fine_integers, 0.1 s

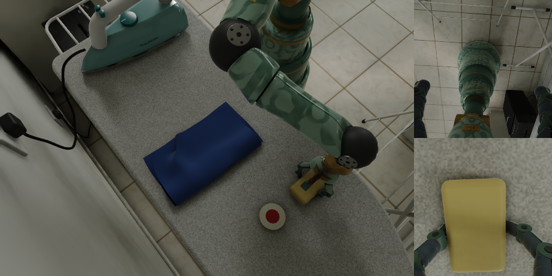R 409 -397 894, 0 -18 -98, -100 -2 0, 39, tips 0 -30 96, 0 20 96. L 357 -25 1144, 0 0 -100, 0 -100 0, 83, tips 0 50 96, 0 -49 97. Camera 383 -651 1533, -27 23 -94, 63 77 1
40873,-39656,89394,21449,-21044,1969,3917,0,-3028,9613,0,1980,9596,35717,-2542,114351,-31390,-11,37,8320,0,4966,9636,0,-4932,9672

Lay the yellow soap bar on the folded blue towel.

40864,-39650,89425,21451,-21042,1968,2378,0,-1352,9421,0,-111,8906,35711,-2527,114355,-31380,-9,34,8320,0,4966,9636,0,-4932,9672
